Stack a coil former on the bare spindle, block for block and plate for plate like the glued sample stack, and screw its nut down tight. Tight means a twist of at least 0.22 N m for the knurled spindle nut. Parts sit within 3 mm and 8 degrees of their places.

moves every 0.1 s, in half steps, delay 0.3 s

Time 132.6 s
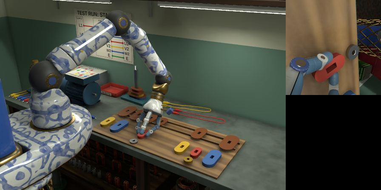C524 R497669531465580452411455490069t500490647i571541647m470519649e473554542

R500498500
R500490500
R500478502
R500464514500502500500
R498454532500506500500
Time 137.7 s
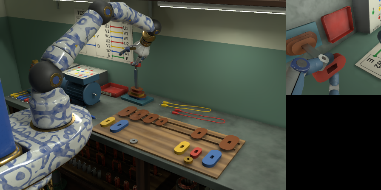C524 R485622632459580543502454589068t500493646i571541647m469520649e456545551

R500500500
R500508500t500502498
R500518500t500507495
R500524500t500511493
R500530498
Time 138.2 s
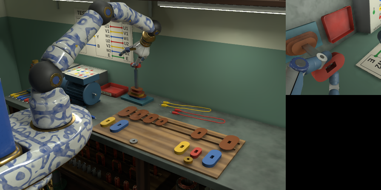C524 R485622632459581543502454589070t500488649i571541647m472518648e457545551

R500540498t500503500
R500550500t500502502
R500562500t500504502
R500570500t500506501
R500572500t500508498
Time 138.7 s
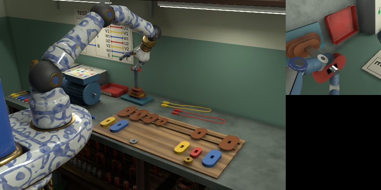C524 R485631632459580543502454589069t500491646i571541647m470519649e458549553

R500568500t500509495
R500556500
R500540500
R500524500
R500516500
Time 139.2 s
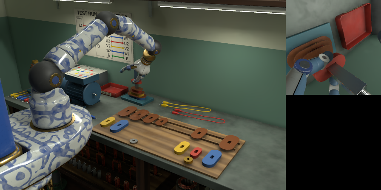C524 R485647632459580543502454589069t500491649i571541647m470519649e461557555

R500510500
R500506500
hold
hold
Rt500498498m486508500
